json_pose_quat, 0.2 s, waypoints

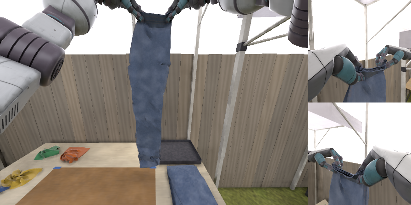R 807 -76 1920, 20 77 -61, 75 28 60, 1, tips 15 45 154, 26 64 155, 6 67 156. L 806 66 1920, 19 -77 -61, -76 28 -59, 1, tips 21 -44 154, 31 -65 156, 6 -64 155. Base. Head 0 14. Camera 129 -2 1595, 97 0 -24, 0 -100 0
{"right": {"position": [0.807, -0.076, 1.920], "rotation": [0.104, -0.419, -0.792, -0.432], "gripper": 0.001, "thumb": [0.015, 0.045, 0.154], "index": [0.026, 0.064, 0.155], "middle": [0.006, 0.067, 0.156]}, "left": {"position": [0.806, 0.066, 1.920], "rotation": [0.105, 0.420, -0.793, 0.429], "gripper": 0.001, "thumb": [0.021, -0.044, 0.154], "index": [0.031, -0.065, 0.156], "middle": [0.006, -0.064, 0.155]}, "base": [0.000, 0.000, 0.000], "head": [-0.001, 0.245]}

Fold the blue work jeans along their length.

{"right": {"position": [0.806, -0.076, 1.920], "rotation": [0.102, -0.419, -0.793, -0.431], "gripper": 0.000, "thumb": [0.024, 0.078, 0.142], "index": [0.028, 0.045, 0.147], "middle": [0.006, 0.056, 0.151]}, "left": {"position": [0.805, 0.070, 1.920], "rotation": [0.104, 0.419, -0.793, 0.429], "gripper": 0.000, "thumb": [0.025, -0.074, 0.143], "index": [0.029, -0.047, 0.147], "middle": [0.006, -0.055, 0.150]}, "base": [0.000, -0.017, 0.000]}
